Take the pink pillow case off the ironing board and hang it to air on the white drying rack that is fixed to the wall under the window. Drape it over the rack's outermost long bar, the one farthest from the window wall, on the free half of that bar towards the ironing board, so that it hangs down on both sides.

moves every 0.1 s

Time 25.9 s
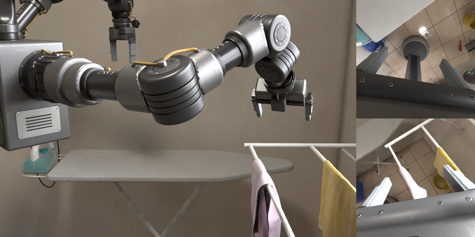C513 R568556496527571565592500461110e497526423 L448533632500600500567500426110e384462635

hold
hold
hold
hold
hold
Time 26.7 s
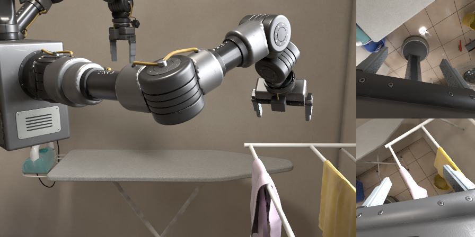C513 R568556496527571565592500462110e497526423 L448533632500600500567500426110e384462635

done
